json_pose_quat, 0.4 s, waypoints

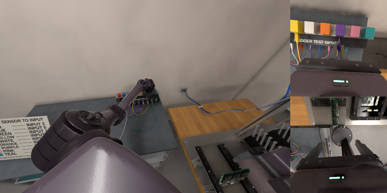R 324 -158 1248, 0 0 -100, -56 -83 0, 110. L 619 479 941, 24 29 -93, 78 -63 0, 10. Base. Head 42 45. Camera 116 55 1592, 52 47 -71, 67 -74 0
{"right": {"position": [0.324, -0.158, 1.248], "rotation": [0.000, 0.956, -0.292, 0.001], "gripper": 0.110}, "left": {"position": [0.619, 0.479, 0.941], "rotation": [0.081, -0.886, -0.424, -0.172], "gripper": 0.010}, "base": [0.000, 0.000, 0.000], "head": [0.734, 0.787]}

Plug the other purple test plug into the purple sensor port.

{"right": {"position": [0.325, -0.157, 1.248], "rotation": [0.000, 0.956, -0.292, 0.000]}, "left": {"position": [0.621, 0.478, 0.943], "gripper": 0.000}}
